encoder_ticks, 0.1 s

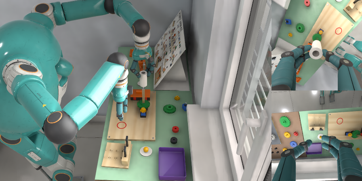R joints 84 85 -49 124 101 -96 -21, 397 -270 262, 0 0 -100, 13 99 0, 25, tips 0 -21 145, 12 21 146, -12 21 146. L joints 108 37 -71 87 -87 92 -84, 502 7 233, 2 0 -100, -92 -39 -1, 25, tips 0 21 145, 12 -21 146, -12 -20 146. Torso joints 436. Base. Camera 414 -1147 1114, 3 76 -65, 100 -7 -3
3006,3017,1492,3461,3202,953,1806,25,0,-21,145,12,21,146,-12,21,146,3277,2472,1235,3041,1058,3100,1096,25,0,21,145,12,-21,146,-12,-20,146,436,0,0,2048

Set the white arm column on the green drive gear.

3006,3017,1492,3461,3202,953,1806,25,0,-21,145,12,21,146,-12,21,146,3275,2472,1234,3042,1056,3098,1096,10,0,8,140,12,-11,143,-12,-10,143,436,0,0,2048
